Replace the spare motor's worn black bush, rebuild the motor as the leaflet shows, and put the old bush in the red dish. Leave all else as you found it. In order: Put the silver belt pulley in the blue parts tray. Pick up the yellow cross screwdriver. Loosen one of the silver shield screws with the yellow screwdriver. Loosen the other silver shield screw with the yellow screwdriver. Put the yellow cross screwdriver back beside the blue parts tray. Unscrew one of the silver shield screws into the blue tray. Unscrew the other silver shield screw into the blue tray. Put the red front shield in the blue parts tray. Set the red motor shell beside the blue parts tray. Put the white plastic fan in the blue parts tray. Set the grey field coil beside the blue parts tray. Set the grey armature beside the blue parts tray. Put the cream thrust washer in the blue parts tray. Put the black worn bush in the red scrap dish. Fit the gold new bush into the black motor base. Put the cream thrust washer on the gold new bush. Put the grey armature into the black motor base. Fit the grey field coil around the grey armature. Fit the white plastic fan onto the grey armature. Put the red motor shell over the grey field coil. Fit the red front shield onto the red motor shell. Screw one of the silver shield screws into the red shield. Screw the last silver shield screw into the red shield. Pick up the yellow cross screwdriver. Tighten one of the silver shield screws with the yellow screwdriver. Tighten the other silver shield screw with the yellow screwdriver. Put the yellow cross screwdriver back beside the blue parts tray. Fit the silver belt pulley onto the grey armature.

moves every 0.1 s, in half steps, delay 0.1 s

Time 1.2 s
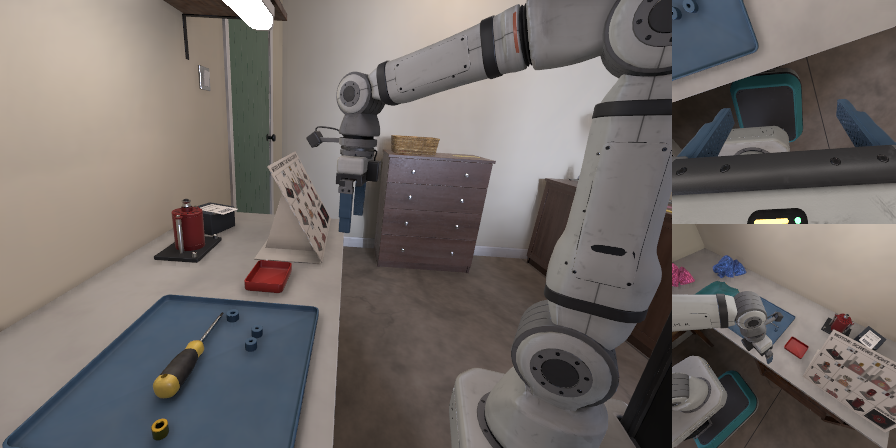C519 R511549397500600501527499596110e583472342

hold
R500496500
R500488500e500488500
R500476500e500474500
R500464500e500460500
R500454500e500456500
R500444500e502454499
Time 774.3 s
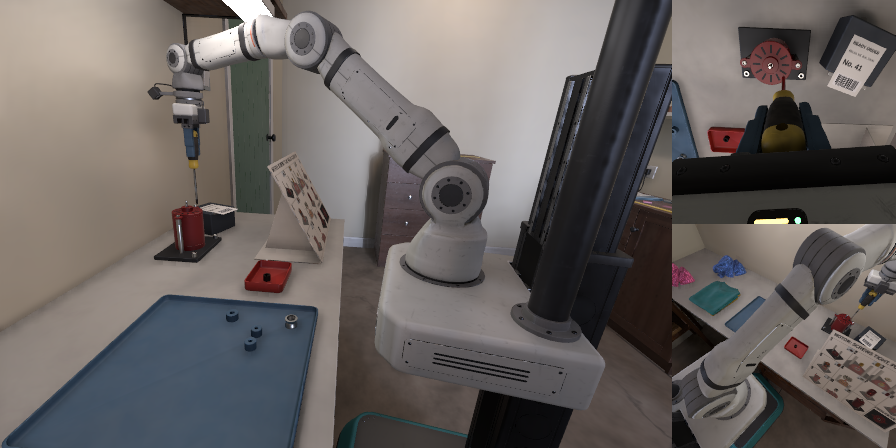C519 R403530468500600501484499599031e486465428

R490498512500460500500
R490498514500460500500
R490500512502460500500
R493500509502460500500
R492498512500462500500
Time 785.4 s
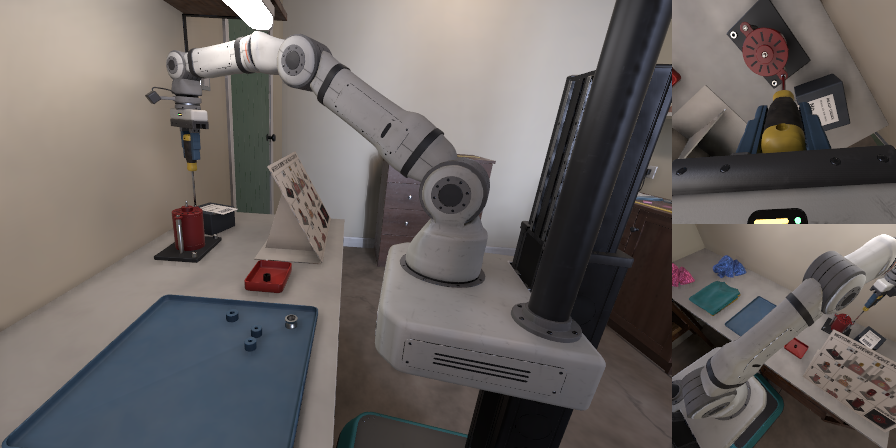C519 R399532475499600501419498558031e482473432

R500504500
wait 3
R500498500
hold
R500496500
R496494499502500498500
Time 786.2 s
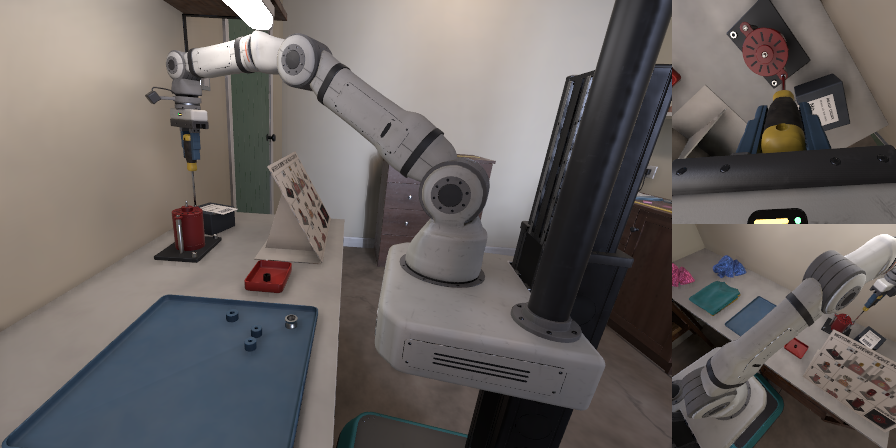C519 R399532475499600501419499558031e482473432

R496492499
hold
R502498500
hold
hold
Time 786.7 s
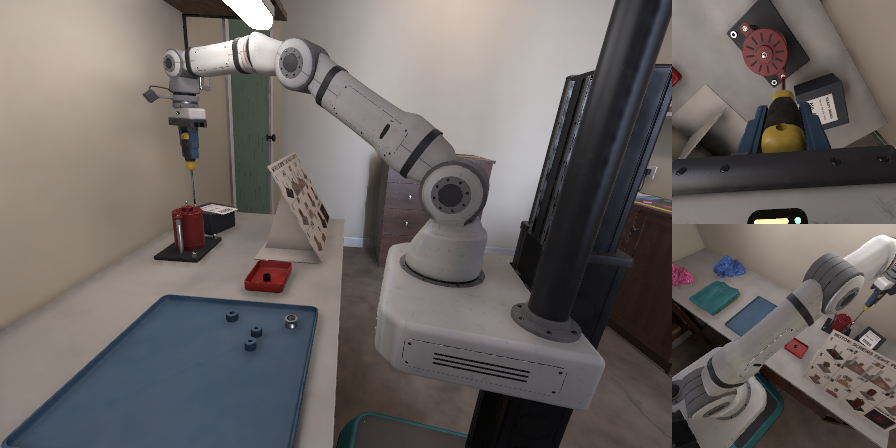C519 R398532475500600501419499558031e481474432

hold
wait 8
R502498502
hold
hold
hold
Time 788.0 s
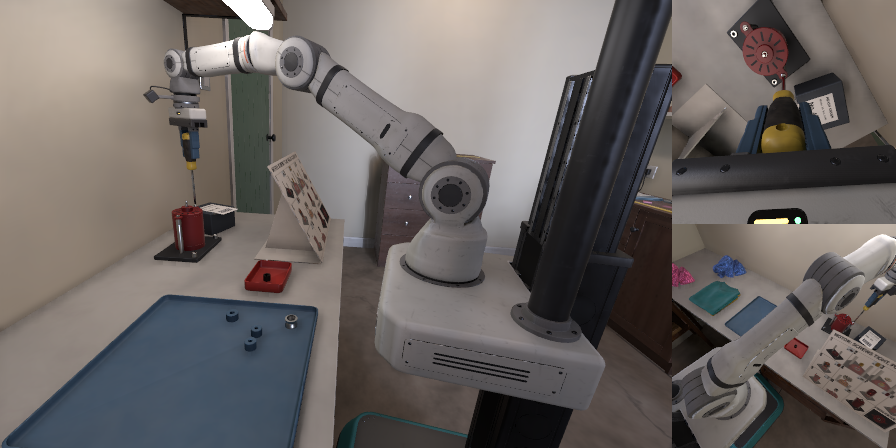C519 R399532475500600501419499558031e481474432

hold
hold
hold
hold
R500498498
hold
hold
R500500500
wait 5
R500502500
R502504500
R502506500
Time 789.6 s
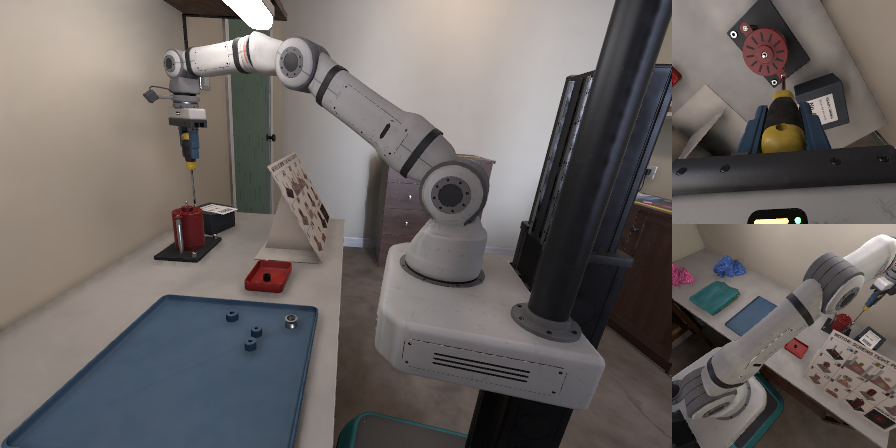C519 R398532475500600501419499558031e481474432

R502504502
R500506502
R500508500
R500506500
R500500500
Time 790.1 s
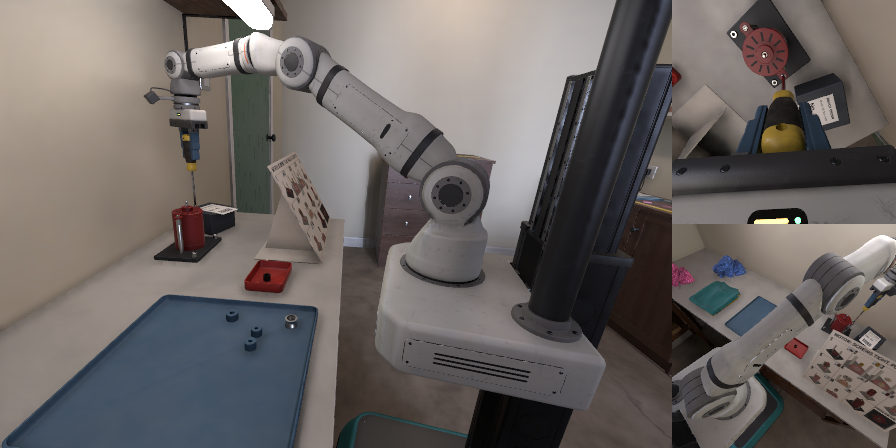C519 R399532475499600501419499558031e481474432

hold
R500500500
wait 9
R500502500
R500504500
R500504500500504500500
R500504500500510500500
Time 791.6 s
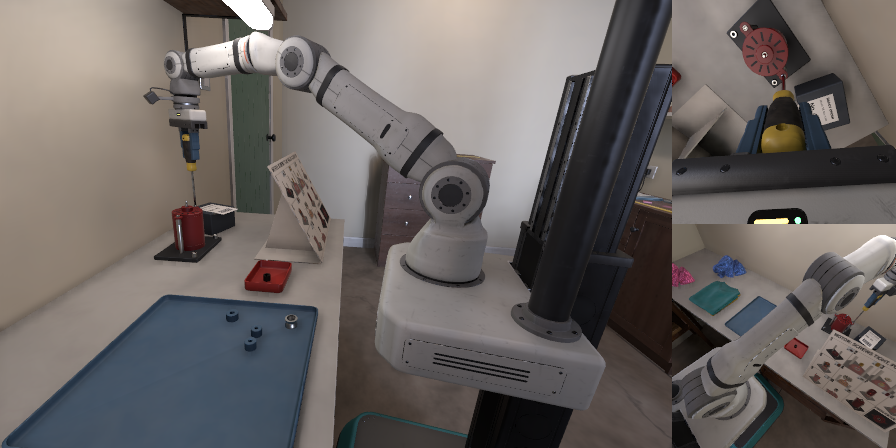C519 R399532475500600501419499558031e481474432

R500504500500514500500
R500504500500518500500
R500504500500518500500
R500504500500518500500
R500504500500518500500
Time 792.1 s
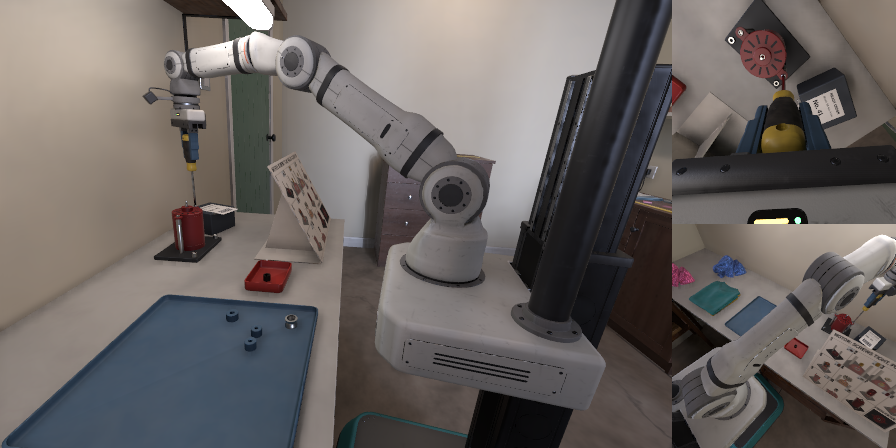C519 R399532475500600502427499569031e481474432

R500502500500518500500
R500504500500518500500
R500504500500518500500
R500504500500518500500
R500504500500518500500
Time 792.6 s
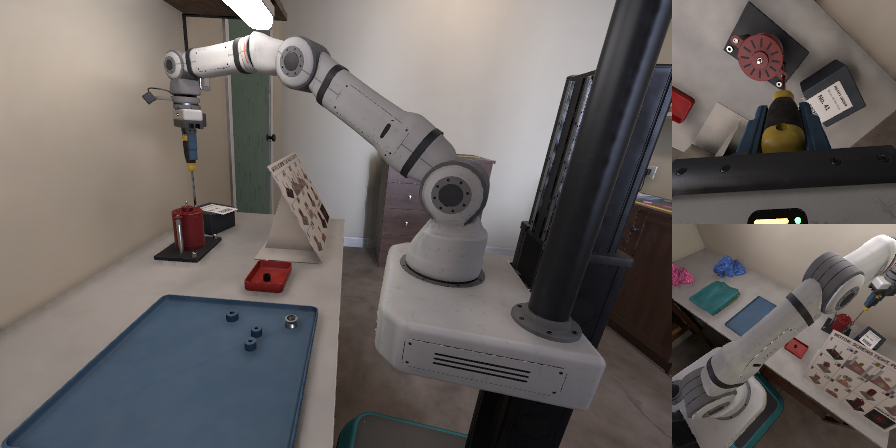C519 R399532474500600502439499579031e481474431

R500504500500518500500
R500504502498516500500
R500504502498516500500
R500504500500518500500
R500504500500518500500
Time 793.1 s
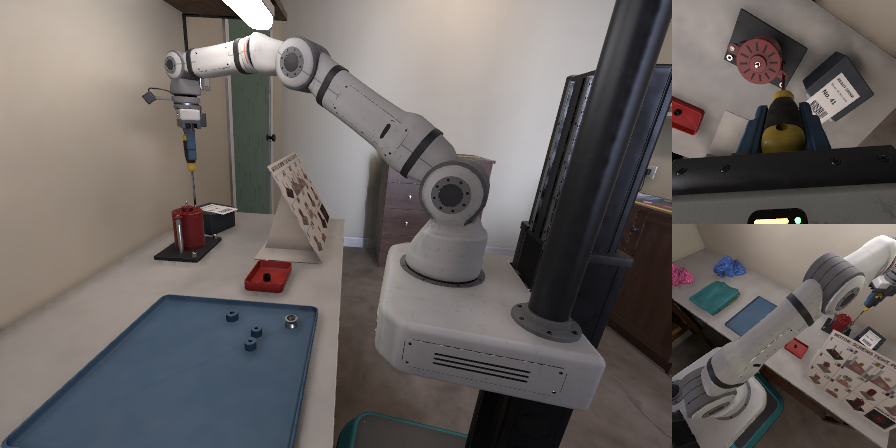C519 R399532475500600501451499587031e481474432

R500504500500518500500
R500504500500518500500
R500504500500518500500
R498504500500518498500
R500504500500518500500
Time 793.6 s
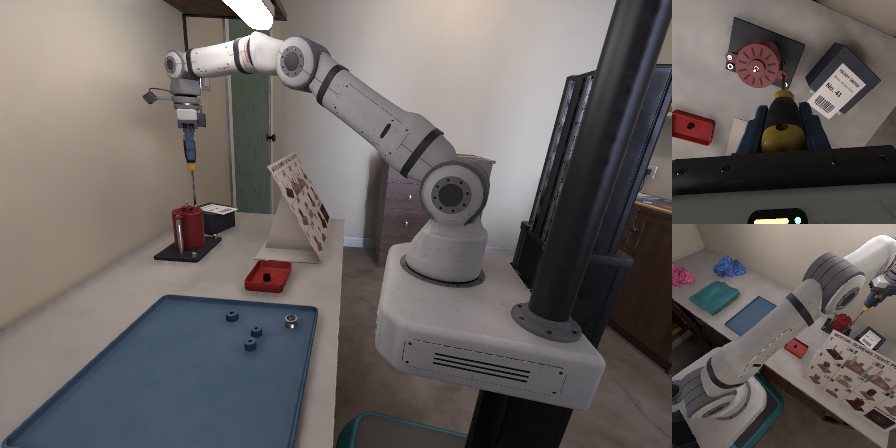C519 R399532474500600501465499594031e481474432

R500504500500518500500
R500504500500516500500
R498504500500516498500
R500504500500518500500
R500504500500518500500
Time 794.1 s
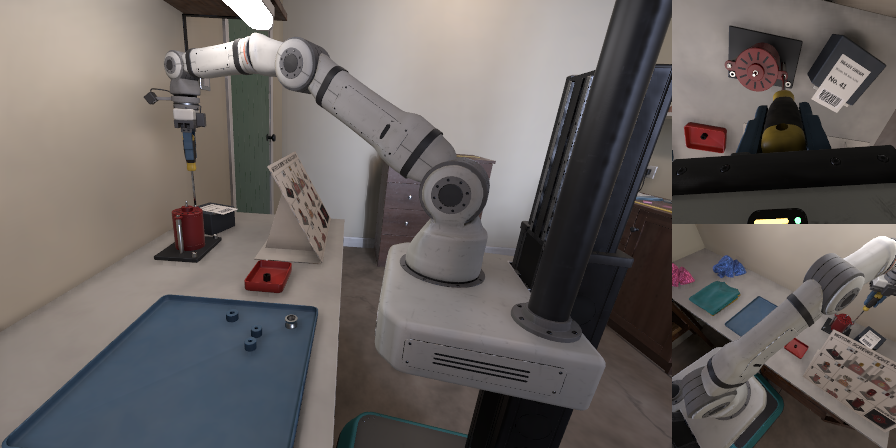C519 R399532474501600501480499598031e481474432

R500502500500518500500
R500504500500518500500
R500504500500518500500
R500502500500516500500
R500502500500516500500
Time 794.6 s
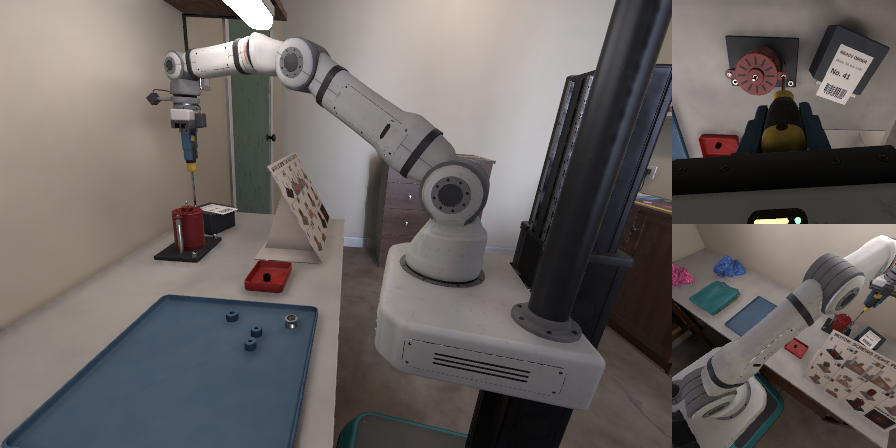C519 R399533474500600501495499600031e481474432

R500502500500518500500
R500504500500518500500
R500504500500518500500
R500504500500518500500
R500502500500518500500
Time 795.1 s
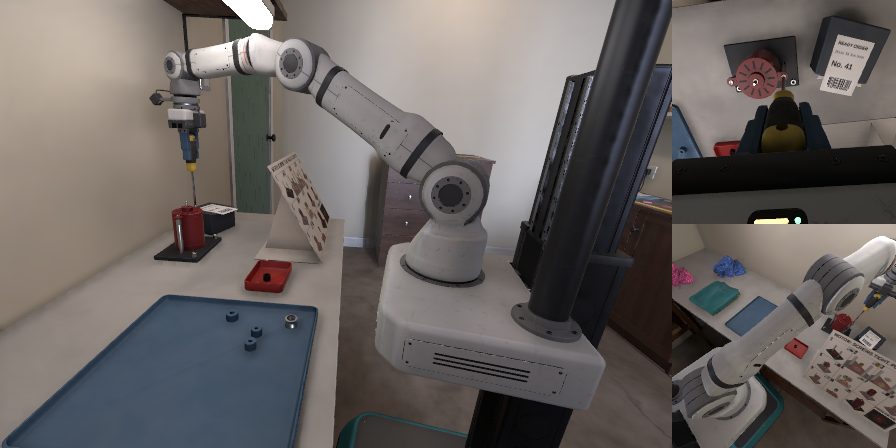C519 R399533474501600501510499599031e481474432

R500502500500518500500
R500504500500516500500
R500504500500516500500
R500502502498518500500
R500504500500518500500
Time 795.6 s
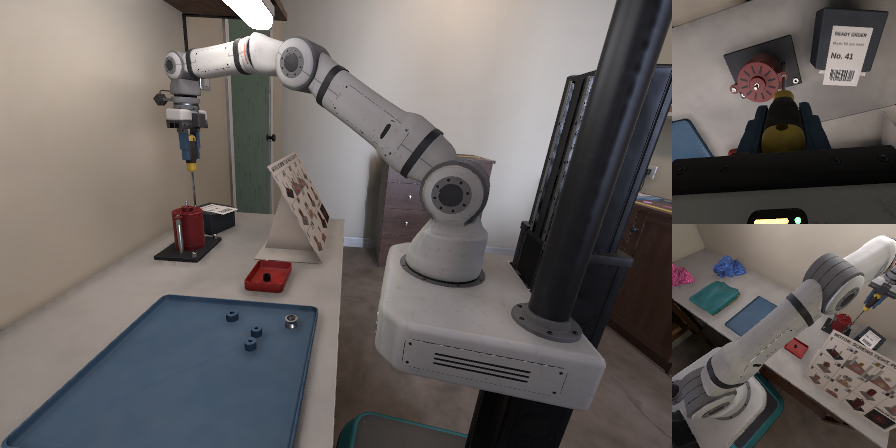C519 R399533474501600501525499597031e481474432

R500504500500518500500
R498502500500518498500
R498502500500518498500
R500504500500516500500
R502504500500516502500
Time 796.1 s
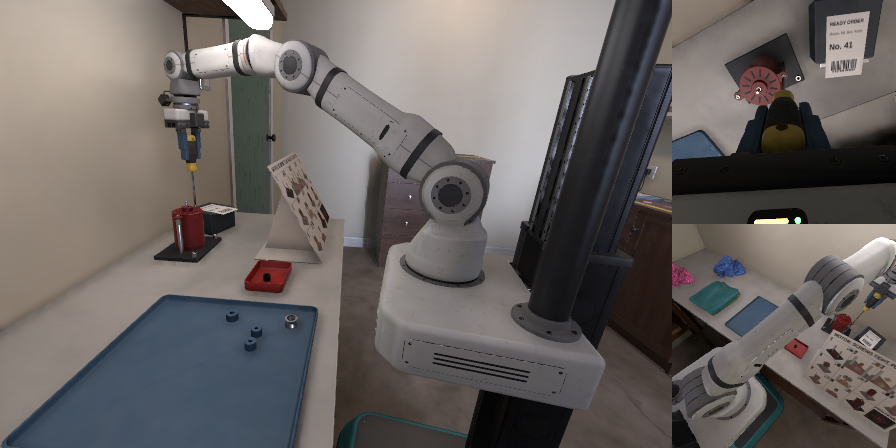C519 R399533474502600501540499592031e481475432

R500502500500518500500
R500504500500518500500
R500504500500518500500
R500504500500516500500
R498504500500516498500
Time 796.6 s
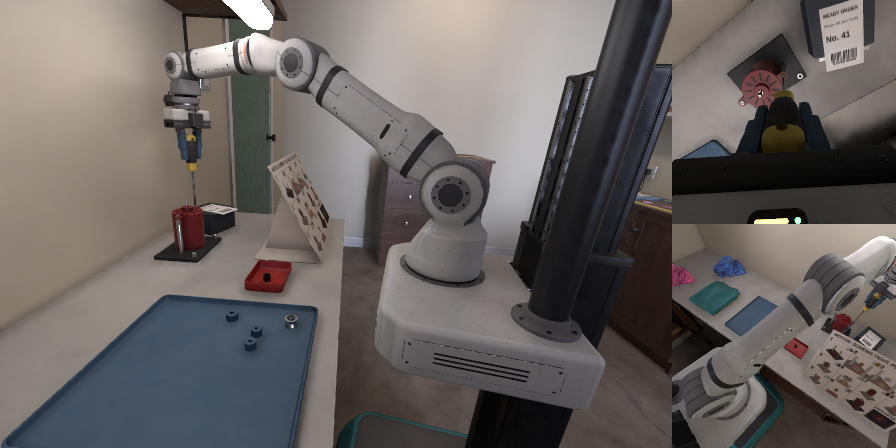C519 R399533474501600501553499585031e481474432

R500504500500518500500
R500502500500518500500
R500504500500518500500
R500504500500516500500
R498500500500494500500
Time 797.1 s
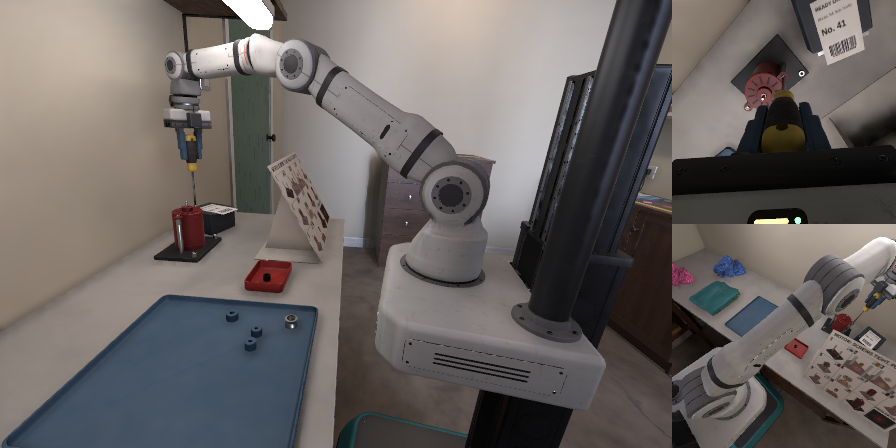C519 R399533473501600500566499575031e481475432

hold
R500500500500492500500
hold
hold
R498502500
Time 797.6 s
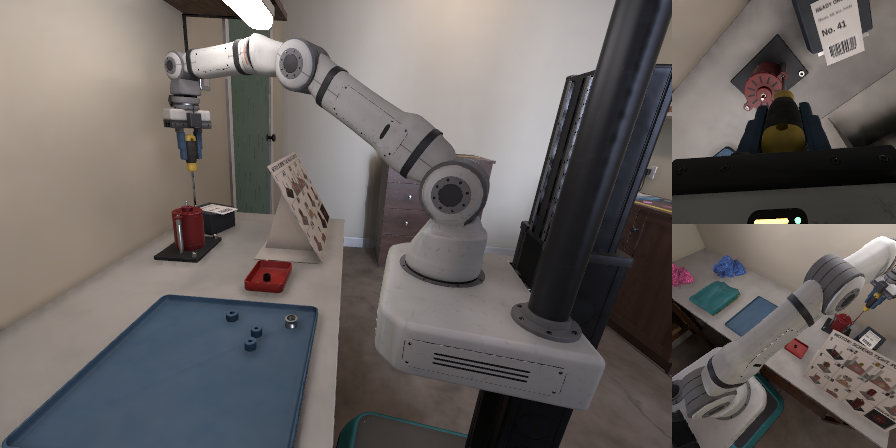C519 R399533473501600501562499578031e481474432

hold
R500504500
hold
hold
R498504500
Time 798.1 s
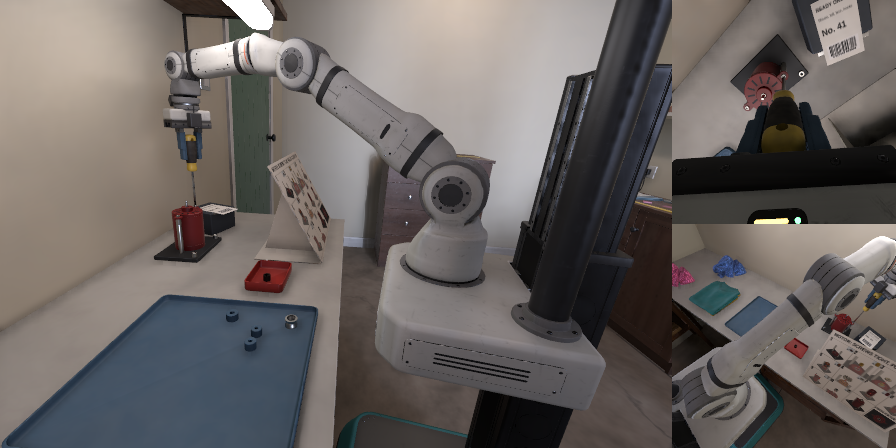C519 R399533473501600501562499578031e481474432

hold
hold
hold
hold
hold
hold
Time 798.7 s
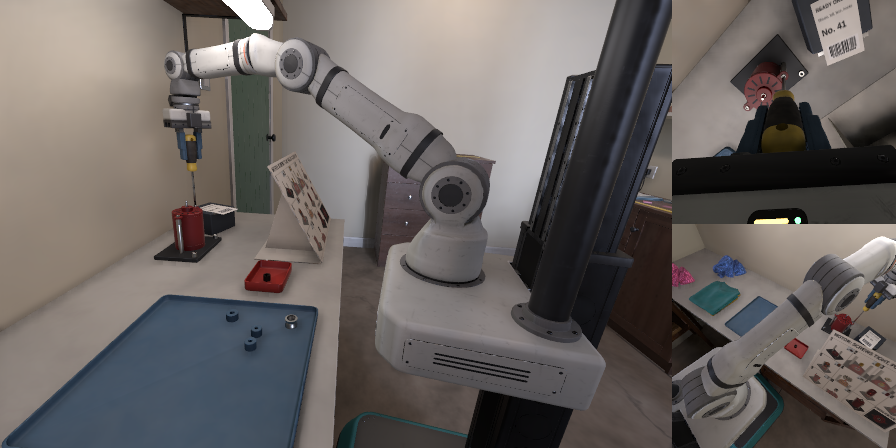C519 R399533473501600501562499578031e481475432

R498506500
R500508500
hold
hold
R498510500500508500500
R498510500500522500500
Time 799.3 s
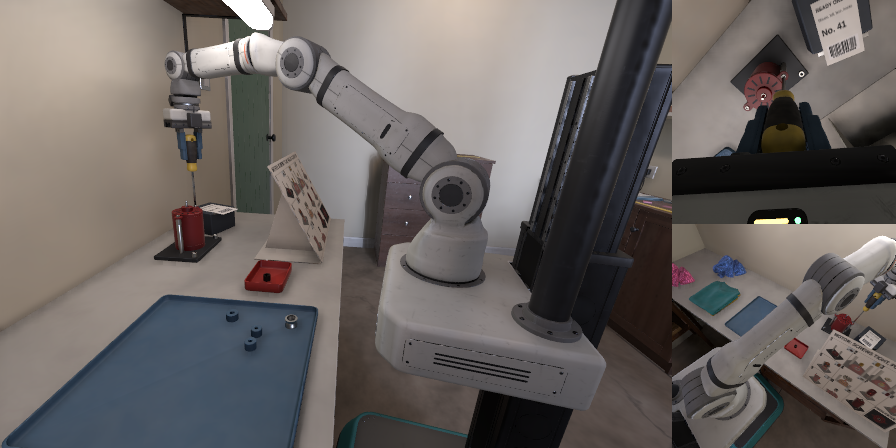C519 R399533473501600501563499578031e481474432

R498510500500532500500
R498508502498536500500
R500510502498536500500
R500510500500536500500
R500508500500536500500
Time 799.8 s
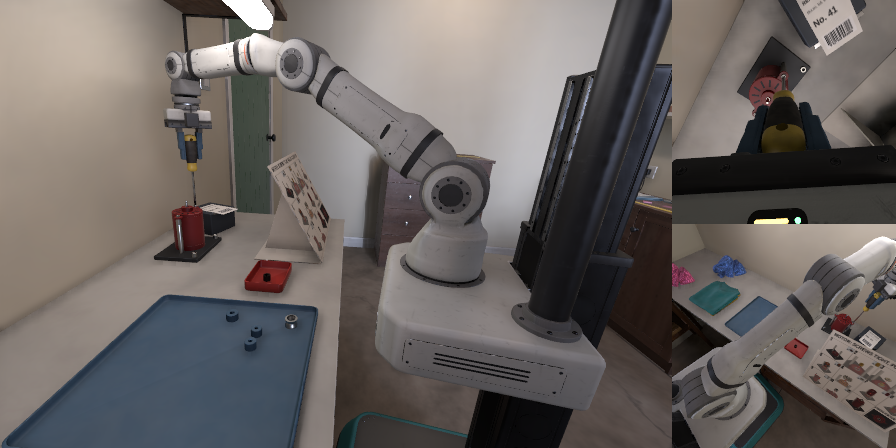C519 R399533473501600500582500558031e481474432

R496508501500538498500
R500510500500538500500
R500510500500536500500
R498508500500536500500
R496508503498538498500
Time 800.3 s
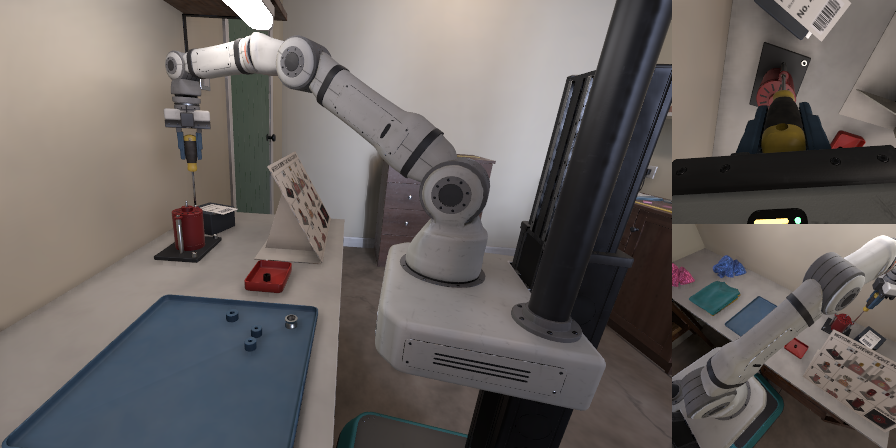C519 R399533473500600500596500529031e481474432

R500510500500538500500
R502510500500536502500
R498510500500536500500
R496508501500536498500
R500510500500538500500
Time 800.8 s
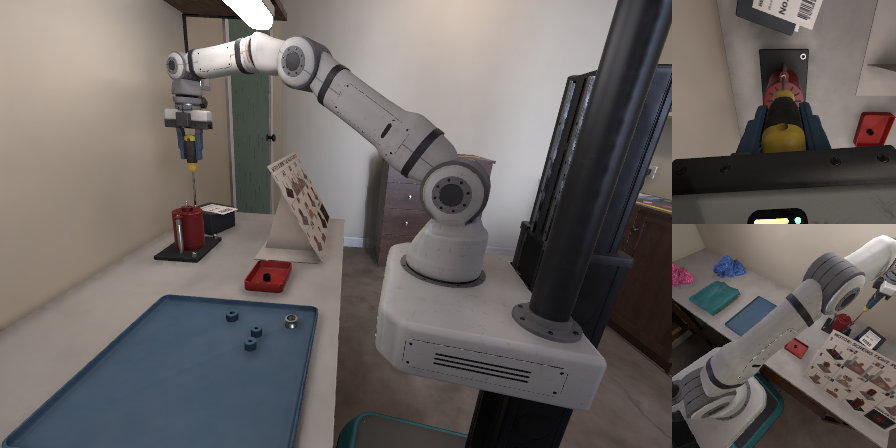C519 R398533473501600499600499498031e481475432

R502510500500538502500
R498508500500538500500
R496510501500536498500
R500510500500536500500
R502510500500536502500
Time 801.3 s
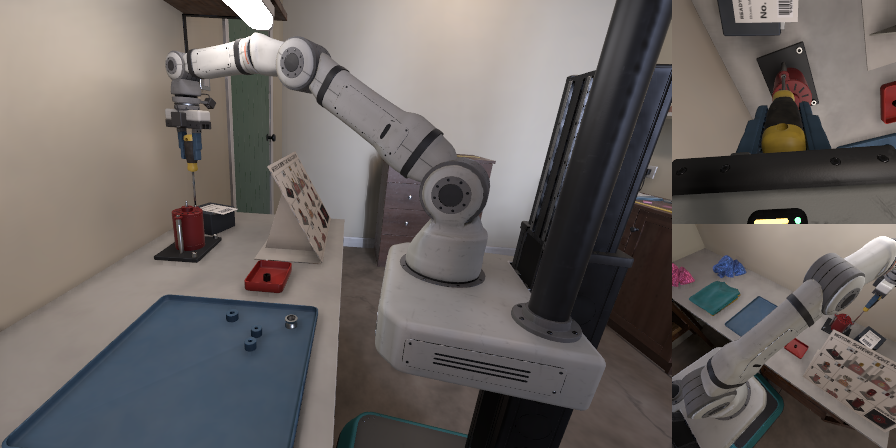C519 R398533473501600500594499466031e481474432

R498508502498538500500
R496510503498538498500
R496510501500538498500
R500510500500536500500
R500508500500536500500
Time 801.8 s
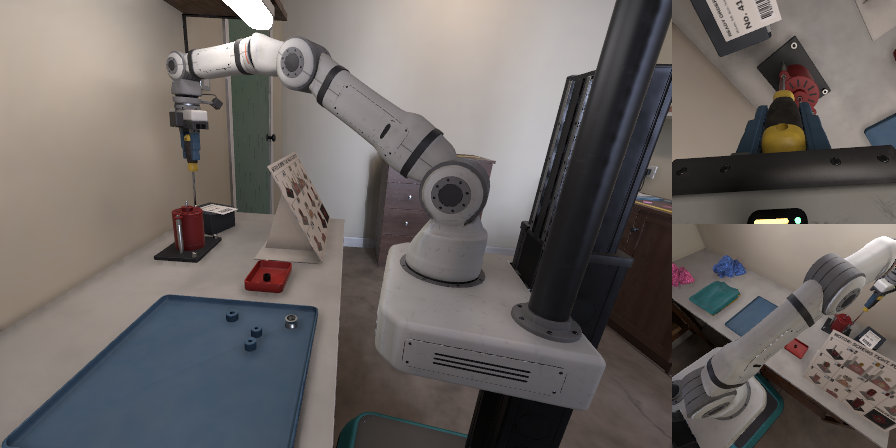C519 R398533473500600499579499438031e481474432

R500508500500536500500
R500510500500538500500
R500510500500538500500
R500510500500536500500
R500508500500536500500
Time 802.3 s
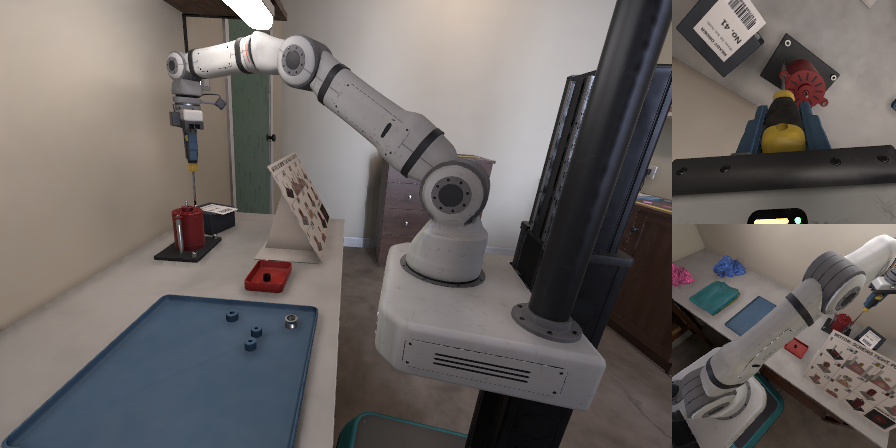C519 R398533473499600499555500417031e482473432

R496510501500538498500
R496510501500538498500
R500510500500536500500
R502510500500536502500
R500504500500528500500
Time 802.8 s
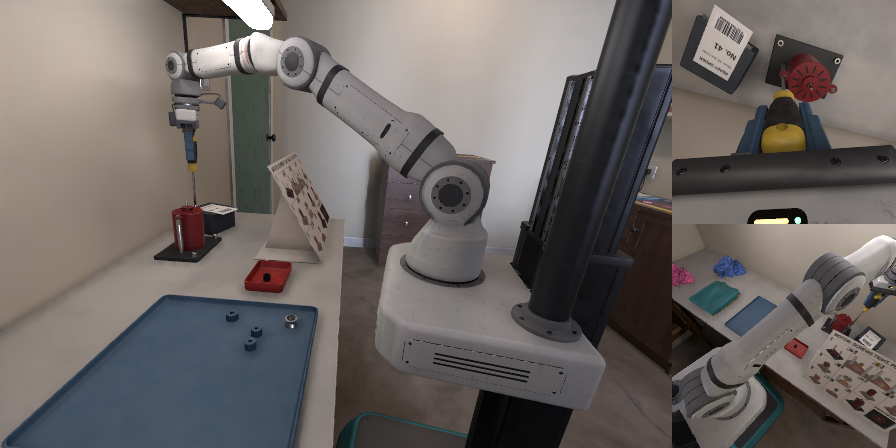C519 R398533473499600500527500404031e482472432

R498498500500510498500
R498498500500496498500
R504498499500490502500
R504496499
R500494500500496500500
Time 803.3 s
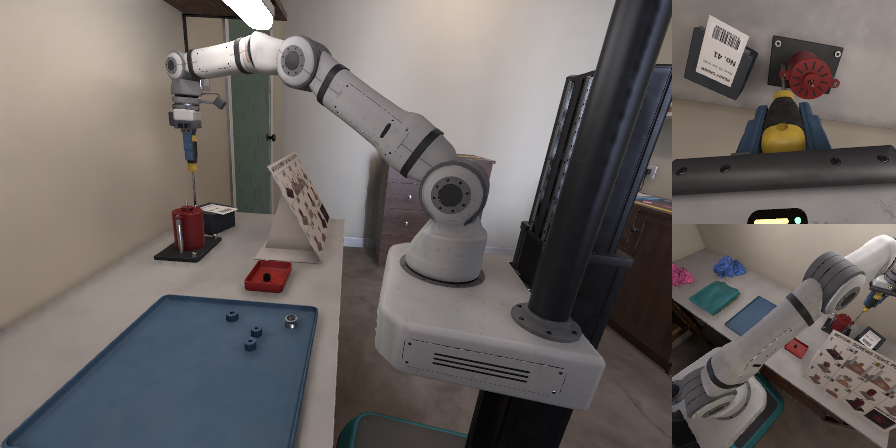C519 R398533473499600499522500403031e483472431

R498494500
R500496500
R502494500
hold
hold
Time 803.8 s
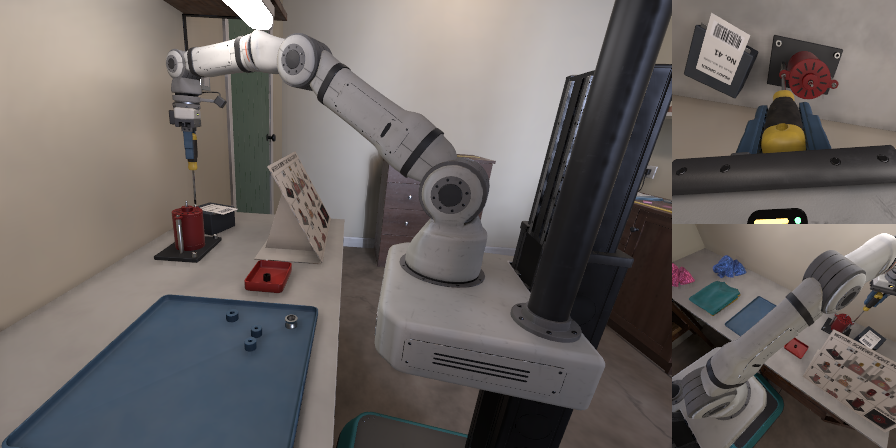C519 R398531473499600499523500403031e482473432

hold
R500498500
hold
hold
hold
R502498500500480500500
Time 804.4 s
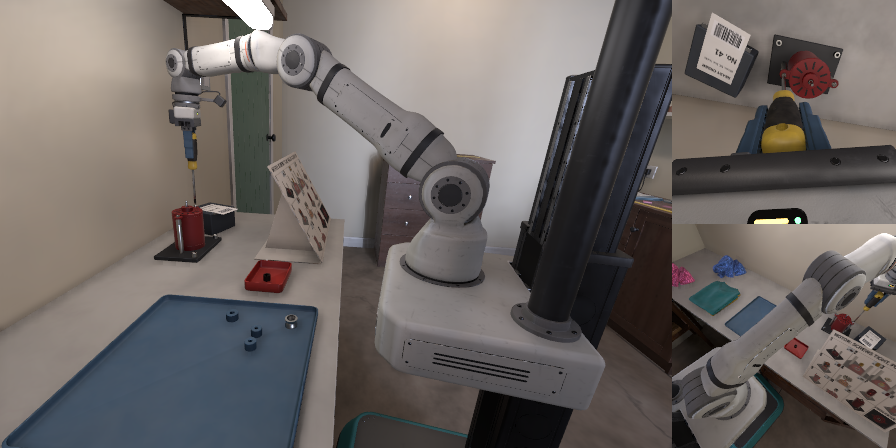C519 R397531473499600499523500403031e482473432

R502500500500444500500
R502500500500414500500
R502500500500404500500
R500498500500404500500
R500498500500404500500
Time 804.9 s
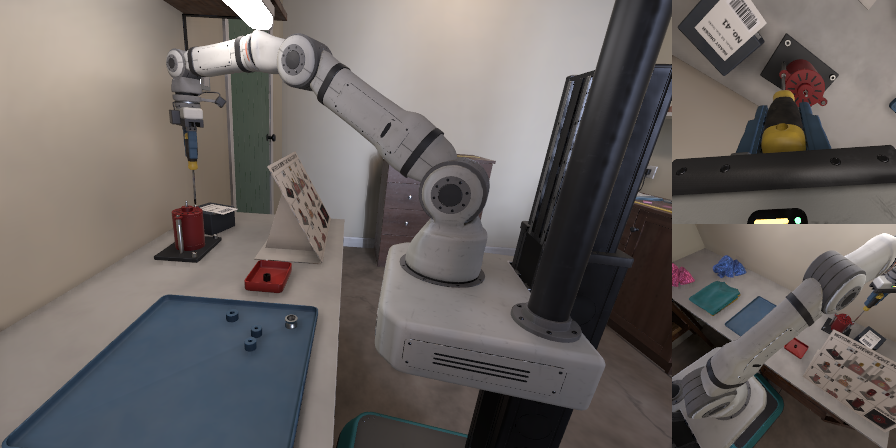C519 R398531473500600499573500432031e482473432

R502498502500404500500
R502498502500402500500
R502498502500402500500
R500500500500402500500
R500500498502404500500
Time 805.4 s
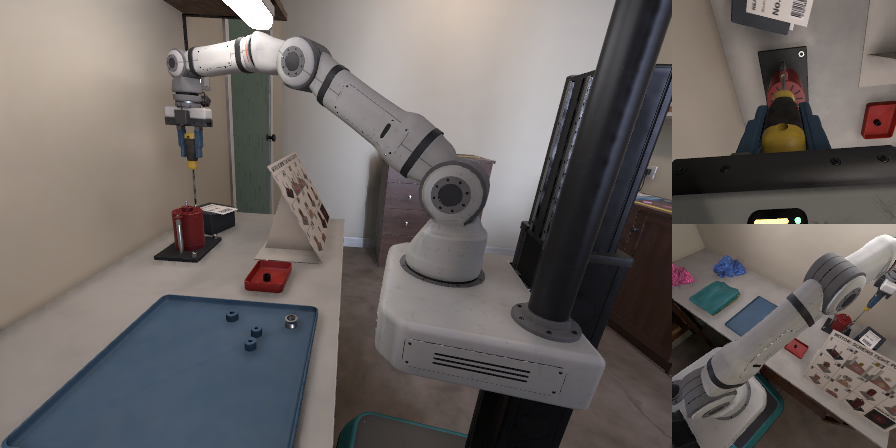C519 R399531473500600499599500511031e482474432

R500498498502404500500
R500498500500404500500
R502498500500402500500
R502500502500402500500
R500498500500402500500
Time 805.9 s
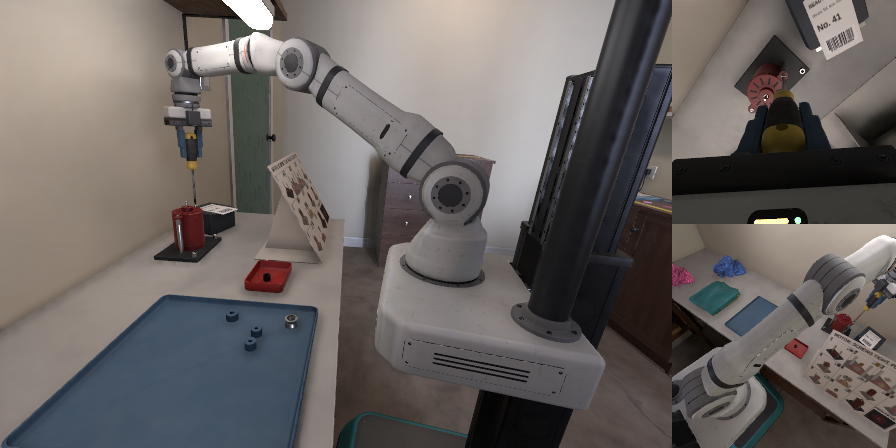C519 R399532474501600500557499582031e481474432

R500498500500404500500
R500500498502404500500
R502498498502404500500
R500498500500402500500
R500500502500402500500
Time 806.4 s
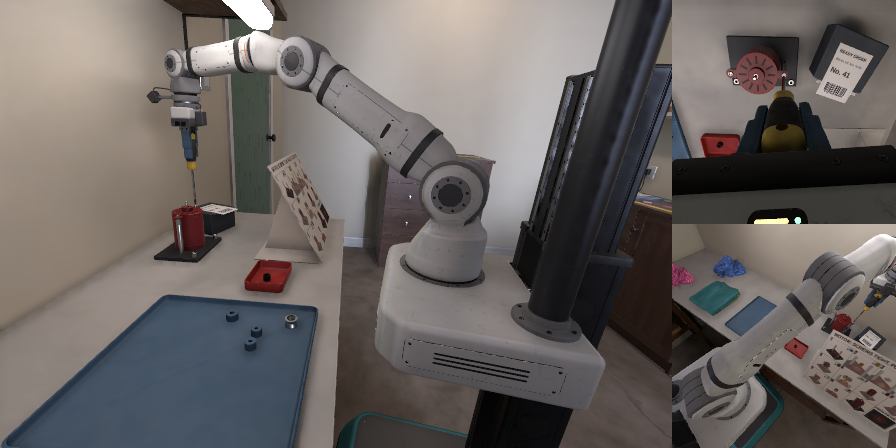C519 R399531474500600501476499597031e481474432

R500500502500402500500
R500498498502404500500
R500498500500404500500
R500498500500404500500
R500498502500402500500
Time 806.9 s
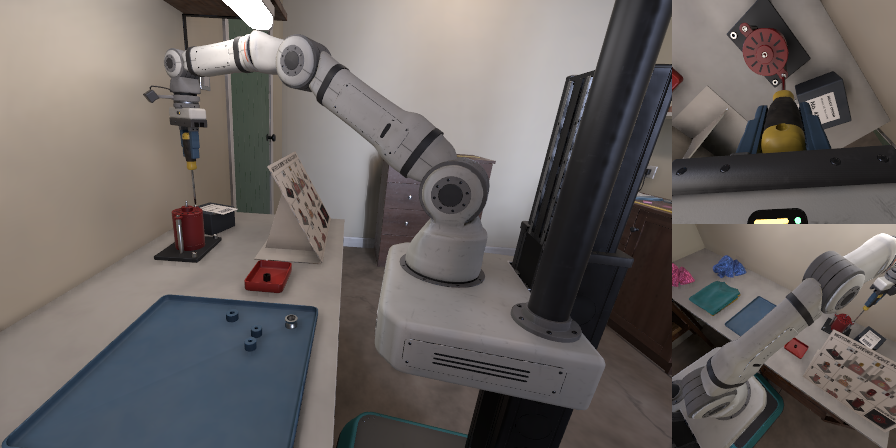C519 R399531475499600501411499546031e482473432

R500498500500402500500
R500500500500402500500
R500500500500424500500
R502498500500460502500
hold
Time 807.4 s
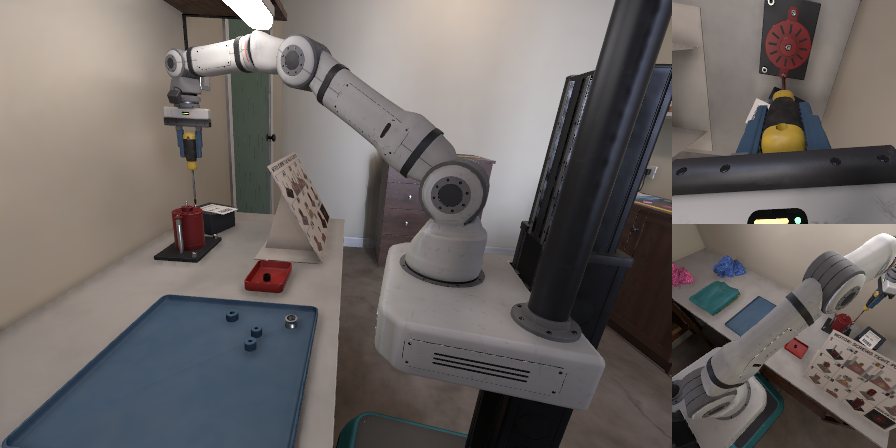C519 R398531475499600501404499472031e482473432

hold
hold
hold
R502500500
R502502500
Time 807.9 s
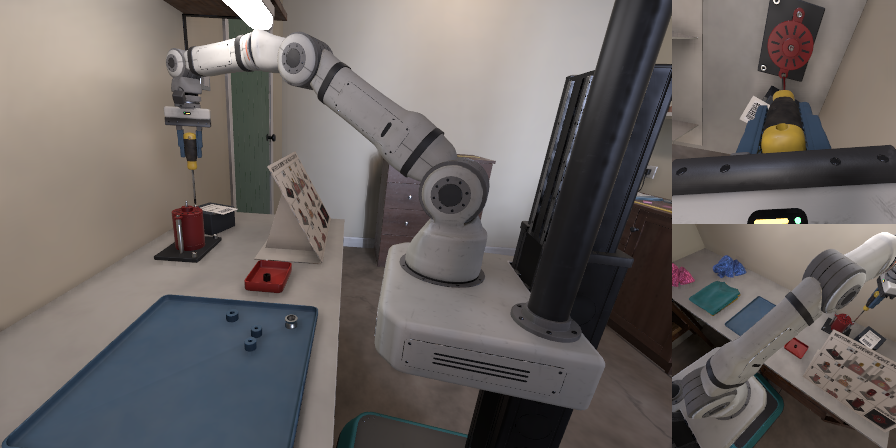C519 R398531475498600501405498470031e482472431

R500504500
R500506500
R500506500
R502506500
hold
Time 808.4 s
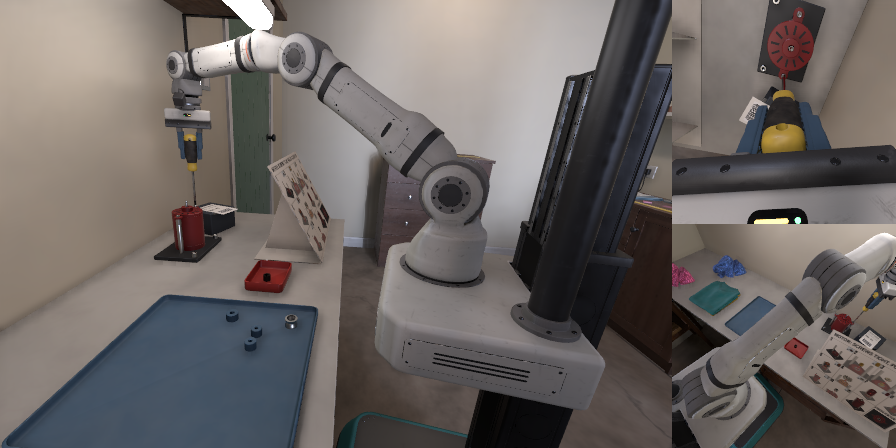C519 R398533475498600500404498470031e482472431

hold
R500506500
hold
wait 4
R500508500
hold
